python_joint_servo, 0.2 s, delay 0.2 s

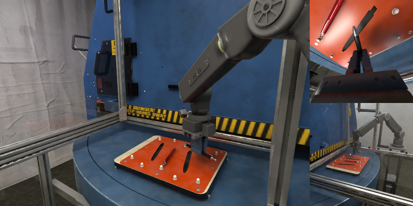R joints 39 51 72 0 57 -14, 397 -382 81, 0 0 -100, -42 -91 0, 10. Camera 215 145 345, 54 -82 -20, -84 -55 -2
arm.servo_j([0.677, 0.887, 1.263, -0.004, 0.993, -0.242])
arm.gripper.move(0.010)

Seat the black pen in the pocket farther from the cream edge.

arm.servo_j([0.671, 0.903, 1.232, -0.004, 1.006, -0.549])
arm.gripper.move(0.008)
